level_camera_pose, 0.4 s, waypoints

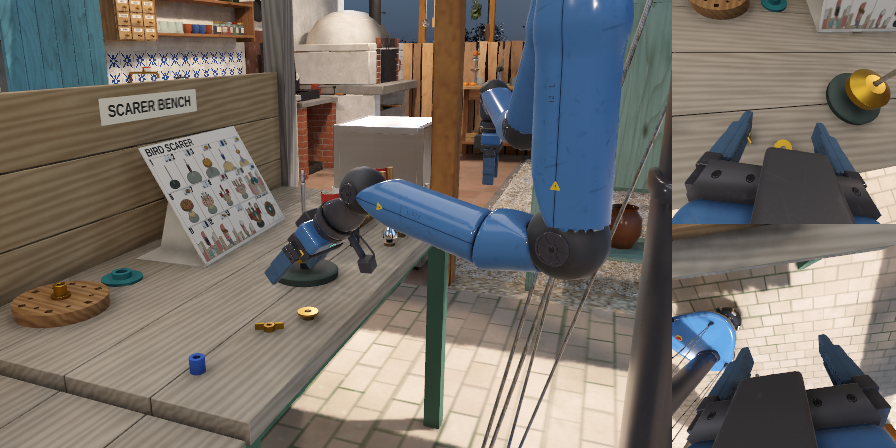R 418 338 1641, 0 100 0, 34 0 94, 94. L -83 366 1016, -55 71 45, 63 -1 78, 86. Base. Camera 464, 0 27 96, 100 2 0
R605585660500600500534500594094 L479592504445571545563499578086 B500500500

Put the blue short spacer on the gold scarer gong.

R604585660 L468594480438571534548500588065
